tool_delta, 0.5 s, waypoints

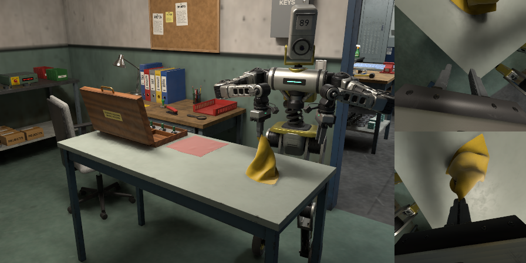R 286 506 1534, 0 100 0, -65 0 -76, 2. L 527 495 1422, -9 100 4, 10 -3 99, 40. Base. Camera 680, 0 30 95, 100 1 0

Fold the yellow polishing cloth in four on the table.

R505499440501500499499 L519507500497514515500 B500500500
